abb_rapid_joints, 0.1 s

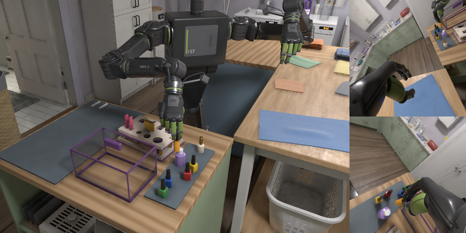R joints 75 45 -69 93 46 -83 62, 598 -256 165, 0 0 -100, 95 -31 0, 5, tips 15 35 124, 24 55 125, 6 55 125, -10 43 56, -22 42 51. L joints 78 68 -41 125 89 -91 29, 400 250 324, 1 0 -100, -91 42 -1, 32, tips 15 -23 124, 24 -70 125, 7 -70 125, -10 -41 66, -21 -39 60. Torso joints 470. Base. Camera 1366 -479 698, -83 23 -50, 26 96 1
T_ROB_R: MoveAbsJ [74.5,44.5,-68.8,92.5,46.2,-82.8,62.4], vmax, fine, tool0;
T_ROB_R: g_MoveTo 5.0;
T_ROB_R: Set_thumb [15.0,34.9,123.9];
T_ROB_R: Set_index [24.0,54.7,125.0];
T_ROB_R: Set_middle [6.0,55.1,125.1];
T_ROB_R: Set_ring [-10.1,43.3,55.8];
T_ROB_R: Set_little [-21.9,41.9,51.0];
T_ROB_L: MoveAbsJ [77.7,68.1,-41.1,124.6,88.7,-90.9,29.0], vmax, fine, tool0;
T_ROB_L: g_MoveTo 32.1;
T_ROB_L: Set_thumb [15.3,-23.2,123.9];
T_ROB_L: Set_index [24.1,-70.4,125.2];
T_ROB_L: Set_middle [6.6,-70.4,125.2];
T_ROB_L: Set_ring [-10.4,-40.6,66.3];
T_ROB_L: Set_little [-21.5,-38.7,60.0];
Set_torso [469.9];
Set_base [0.0,0.0,0.0];

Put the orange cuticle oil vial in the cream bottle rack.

T_ROB_R: MoveAbsJ [72.6,49.1,-67.9,102.4,46.5,-86.5,66.7], vmax, fine, tool0;
T_ROB_R: g_MoveTo 0.0;
T_ROB_R: Set_thumb [16.0,46.6,120.0];
T_ROB_R: Set_index [22.2,48.4,122.7];
T_ROB_R: Set_middle [5.7,49.2,122.1];
T_ROB_R: Set_ring [-10.4,42.9,55.7];
T_ROB_R: Set_little [-21.3,41.1,51.2];
T_ROB_L: Set_thumb [15.4,-23.2,123.8];
T_ROB_L: Set_index [24.0,-69.8,125.1];
T_ROB_L: Set_middle [6.5,-69.6,125.2];
T_ROB_L: Set_ring [-10.4,-40.7,65.9];
T_ROB_L: Set_little [-21.3,-38.7,60.0];
Set_base [-0.2,0.0,0.0];
